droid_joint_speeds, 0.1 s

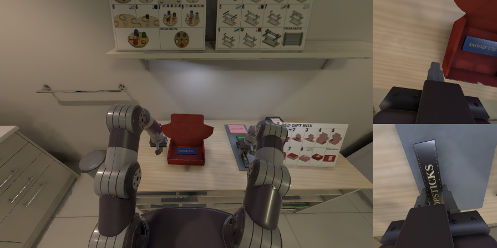R joints 25 60 8 70 0 41 -26, 517 -405 44, 0 0 -100, 1 -100 0, 35. L joints -4 43 -2 107 -1 25 3, 495 159 119, 11 0 -99, -3 -100 0, 0. Torso joints 701. Base. Camera 26 -2 801, 72 0 -69, -1 -100 0

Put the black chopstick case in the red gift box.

[-0.01, -0.02, 0.00, 0.01, 0.00, 0.01, 0.01, 0.72, 0.00, 0.00, 0.00, -0.01, 0.00, 0.00, 0.00, 1.00, 0.000, 0.000, 0.000, 0.00]
